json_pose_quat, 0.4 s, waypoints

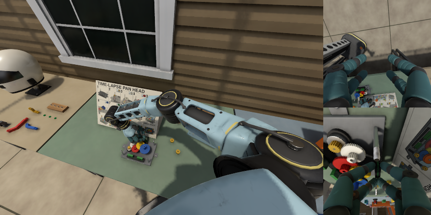R 455 -94 57, -32 -37 -87, 71 -70 3, 6, tips 19 -10 130, 19 13 130, -19 6 130, -19 -5 130. L 236 473 371, 0 0 -100, 82 57 0, 40, tips 19 28 131, 19 -28 131, -19 -28 131, -19 27 131. Base. Head -30 48. Camera 121 -37 679, 58 -34 -74, -50 -87 0
{"right": {"position": [0.455, -0.094, 0.057], "rotation": [0.111, 0.893, 0.371, -0.228], "gripper": 0.006, "thumb": [0.019, -0.010, 0.130], "index": [0.019, 0.013, 0.130], "middle": [-0.019, 0.006, 0.130], "ring": [-0.019, -0.005, 0.130]}, "left": {"position": [0.236, 0.473, 0.371], "rotation": [0.002, 0.462, 0.887, 0.000], "gripper": 0.040, "thumb": [0.019, 0.028, 0.131], "index": [0.019, -0.028, 0.131], "middle": [-0.019, -0.028, 0.131], "ring": [-0.019, 0.027, 0.131]}, "base": [0.000, 0.000, 0.000], "head": [-0.524, 0.838]}

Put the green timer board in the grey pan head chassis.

{"right": {"position": [0.455, -0.093, 0.053], "rotation": [0.111, 0.894, 0.371, -0.227], "gripper": 0.000, "thumb": [0.019, -0.004, 0.128], "index": [0.019, 0.003, 0.126], "middle": [-0.019, -0.002, 0.126], "ring": [-0.019, 0.003, 0.126]}, "left": {"rotation": [0.001, 0.462, 0.887, 0.000], "ring": [-0.019, 0.029, 0.131]}}
